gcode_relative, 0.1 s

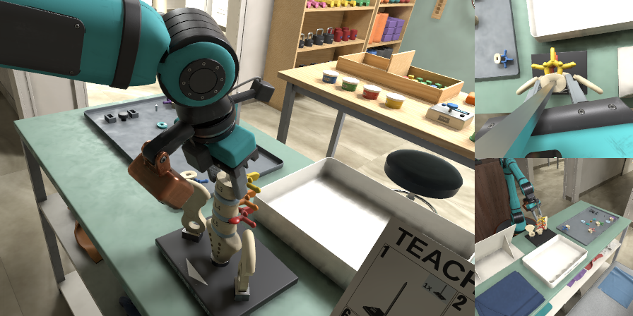R 621 -102 952, 38 9 -92, 18 -98 -3, 45. Camera 337 -446 1268, 56 65 -52, 79 -60 10

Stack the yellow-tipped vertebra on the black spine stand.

G91 G1 X0.0 Y-0.1 Z0.0 A0.6 B0.0 C0.0 S61.2
